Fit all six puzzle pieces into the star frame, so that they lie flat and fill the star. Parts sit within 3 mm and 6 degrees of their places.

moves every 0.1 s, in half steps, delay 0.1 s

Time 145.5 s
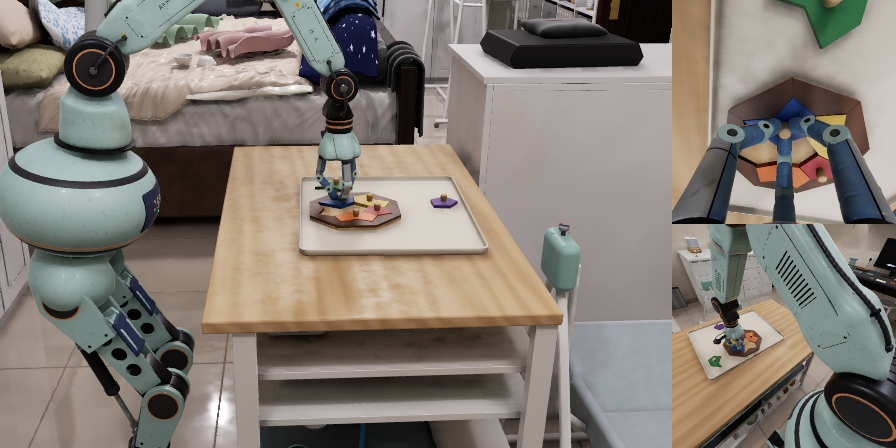C524 R505667668502600498598498481011t500487646i512508646m489507645e454533662

hold
Rt500505497i493494496m505497497
Rt500501500i499500500m501500500
Rt500498500i502501500m498501500
Rt500496500i504502500m497502500
Rt500496500m496502500
Rm497502500
Rt500497500i502501500
Rt500497500
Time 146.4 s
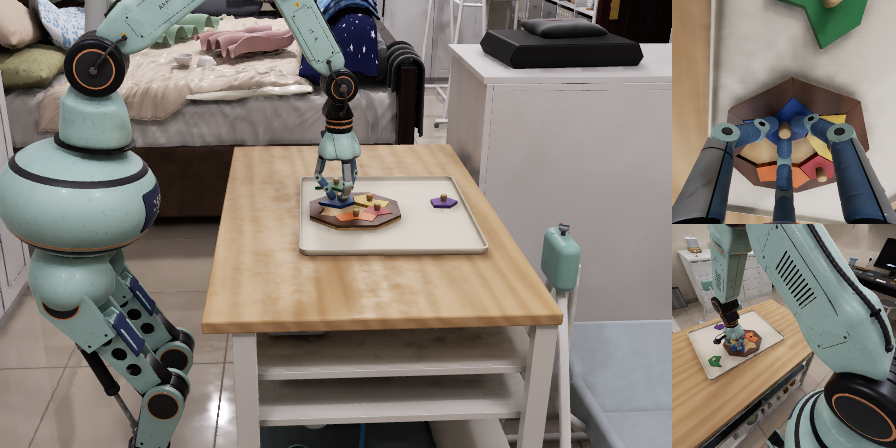C524 R505667668501600498598498481019t500483646i516509646m485509645e454533662

hold
Ri501501501m499500501
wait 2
Rm499500500
R500498500i501501500
hold
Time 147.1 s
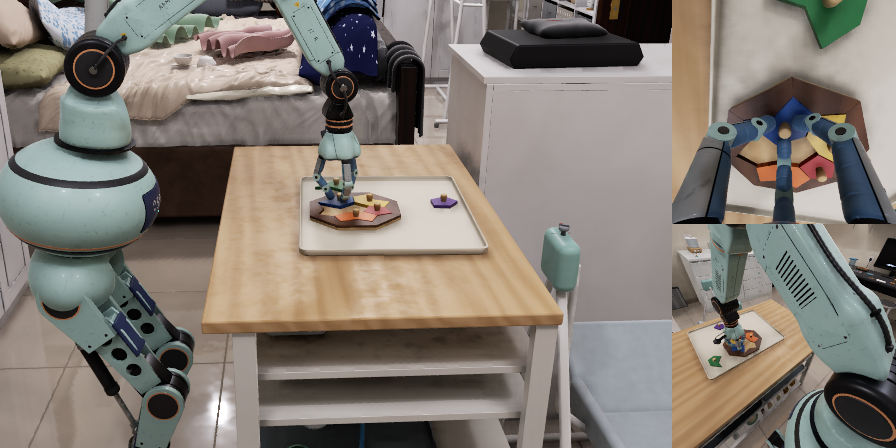C524 R505667668501600498598498481023t500481646i517510646m483510646e454533662

R500496500t500499500
R500496500t500499501i501500500m499501501
R500494500t500499501
R500492500t500499501m499501501
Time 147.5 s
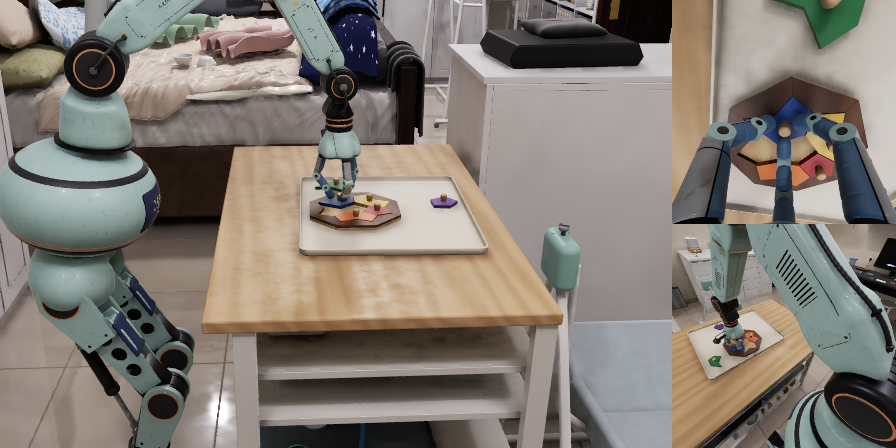C524 R505666668502600498598498481025t500480646i518511646m483510646e454533662

R500490500
R500488500
R500488500
R500486500
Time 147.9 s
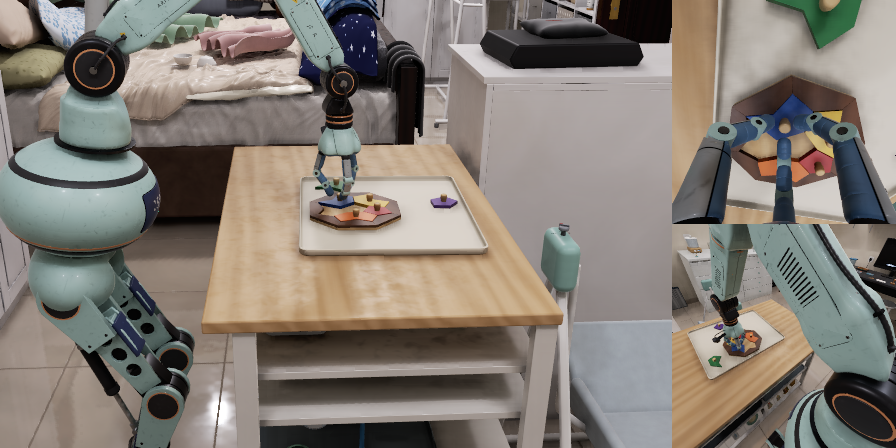C524 R505664668502600498598498481026t500479647i518510646m482511647e453531662

R500486500
R500488500
R500490500
R500492500
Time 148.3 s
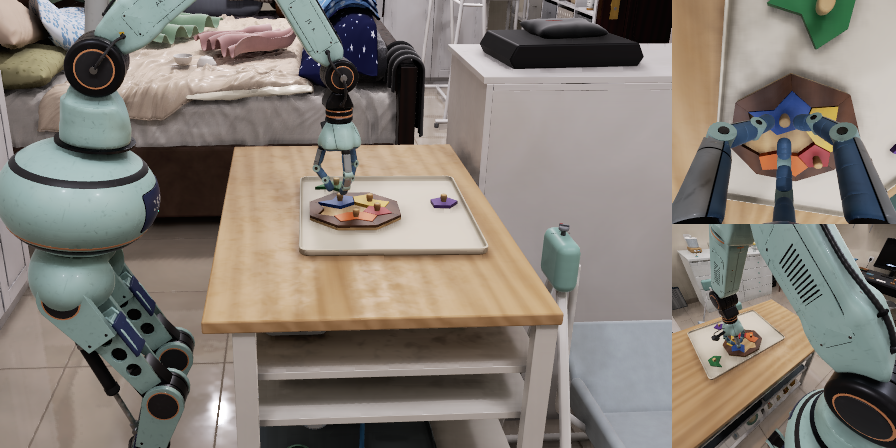C524 R504661668502600498598498481026t500479647i518510646m482511647e451529662

hold
hold
hold
R500494500
R500488500
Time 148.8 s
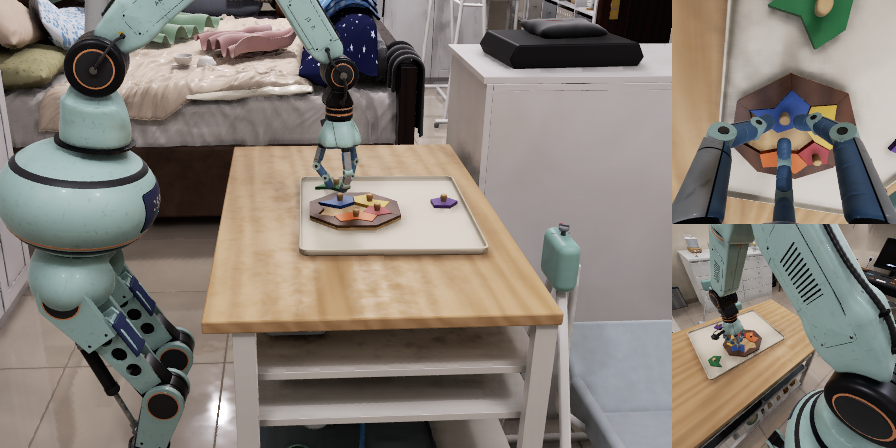C524 R504661668501600498598498481026t500479647i518510646m482511647e451529662

R501486504
R501486510500498502500
R500488516500496502500
R500490523500494500500
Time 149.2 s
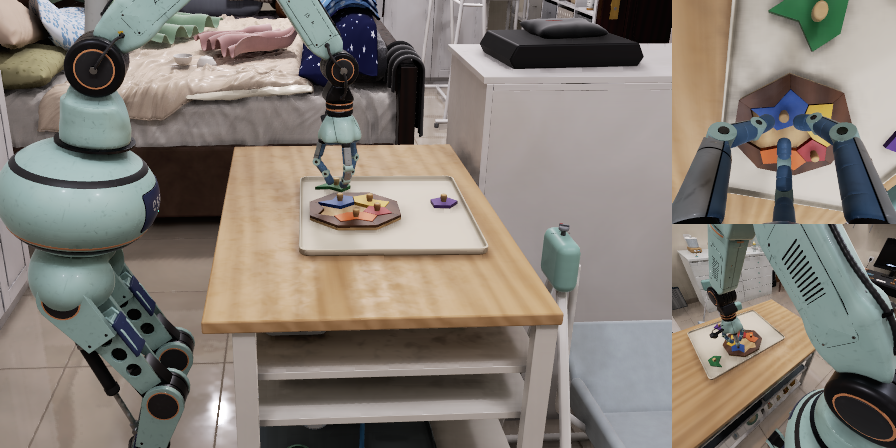C524 R505657669501600498598499482026t500479647i518510646m482511647e449527663

R499492529500494500500
R496492534500492500500
R498494540502488500500
R498496548502486501500
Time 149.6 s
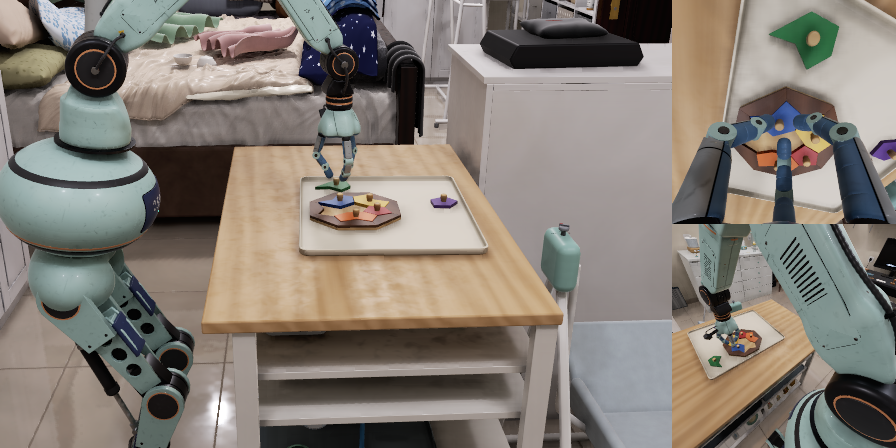C524 R504656676501600498599499488026t500479647i518510646m482511647e448527666

R498498556500482502500
R499500560500480502500
R498504558502482500500
R498508550502486500500
